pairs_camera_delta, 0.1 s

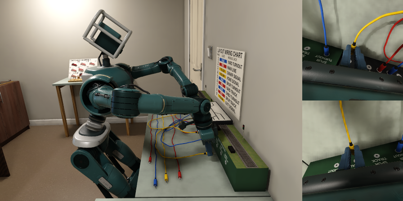R 237 208 820, 26 90 34, 4 -36 93, 11. L 243 150 1009, 25 96 14, 5 -16 99, 10. Base. Camera 508, -5 -95 -30

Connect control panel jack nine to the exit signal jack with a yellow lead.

R: position x=+12 y=+1 z=-1 rotation rx=+0.0 ry=+0.1 rz=-0.2 grip=-11 | L: position x=+12 y=+1 z=-1 rotation rx=+0.0 ry=+0.0 rz=-0.1 grip=-10 | base forward=+0 left=+0 turn_left=+0.0
